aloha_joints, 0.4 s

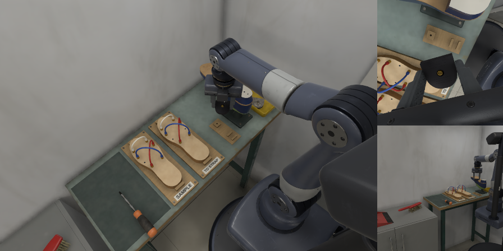R joints 10 5 94 -2 79 45, 392 -65 195, 3 -5 -100, -81 -58 0, 49. Torso joints 427. Base. Camera 56 363 884, 43 -35 -83, -70 -71 -7
[0.167, 0.086, 1.632, -0.043, 1.382, 0.788, 0.44, 0.427, 0.000, 0.000, 0.000]

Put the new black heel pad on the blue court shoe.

[0.240, 0.100, 1.585, -0.022, 1.429, 0.470, 0.36, 0.427, 0.000, 0.000, 0.000]
